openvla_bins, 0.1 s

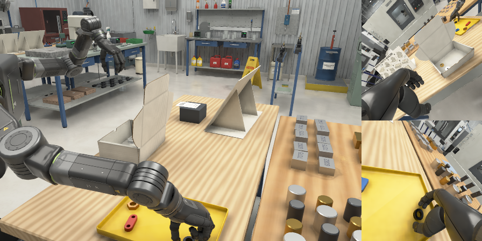R 22 289 690, -1 93 36, 91 -14 38, 42, tips 15 18 125, 23 75 126, 7 75 125, -10 40 66, -21 39 59. L -321 -235 1310, -1 93 36, -92 -15 37, 50, tips 14 -14 124, 21 -79 125, 4 -79 125, -12 -80 121, -27 -82 109. Base. Camera 538, 1 -93 -36

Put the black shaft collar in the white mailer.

128 128 128 128 128 128 98 128 132 128 128 124 128 128 126 128 128 128 128 128 128 128 128 128 128 128 128 128 133 128 128 128 128 128 128 128 128 128 128 128 128 128 128 128 128 128 128
